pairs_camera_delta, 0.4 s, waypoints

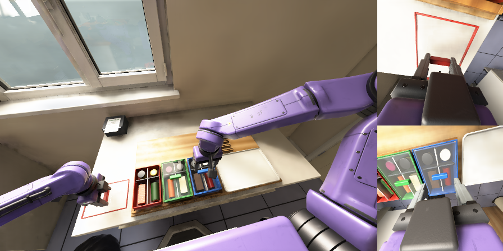R 67 166 521, 0 68 73, 98 -15 14, 68. L -351 298 529, 0 69 73, 21 71 -67, 49. Base. Camera 636, 0 -68 -73

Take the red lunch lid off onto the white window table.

R: position x=+0 y=+1 z=+0 rotation rx=+0.0 ry=+0.4 rz=+0.3 | L: position x=-1 y=+14 z=+15 rotation rx=+0.2 ry=+0.3 rz=+0.5 grip=-10 | base forward=+0 left=+0 turn_left=+0.0
